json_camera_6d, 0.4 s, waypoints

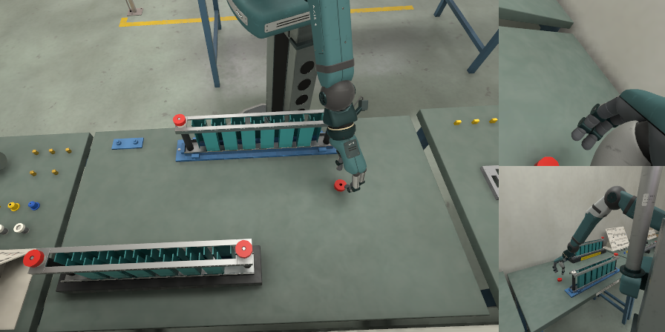R 260 26 780, 4 50 87, 34 81 -48, 43, tips 15 18 124, 24 76 125, 6 76 125. Base. Camera 773, -4 -50 -86
{"arm": {"position": [0.260, 0.026, 0.780], "rotation": [0.939, -0.315, 0.138, 0.342, 0.809, -0.479], "gripper": 0.043, "thumb": [0.015, 0.018, 0.124], "index": [0.024, 0.076, 0.125], "middle": [0.006, 0.076, 0.125]}, "base": [0.000, 0.000, 0.000]}

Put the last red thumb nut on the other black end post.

{"arm": {"position": [0.263, 0.054, 0.831], "rotation": [0.938, -0.317, 0.138, 0.343, 0.805, -0.485], "gripper": 0.043, "thumb": [0.015, 0.018, 0.124], "index": [0.024, 0.076, 0.125], "middle": [0.006, 0.076, 0.125]}, "base": [0.000, 0.000, 0.000]}
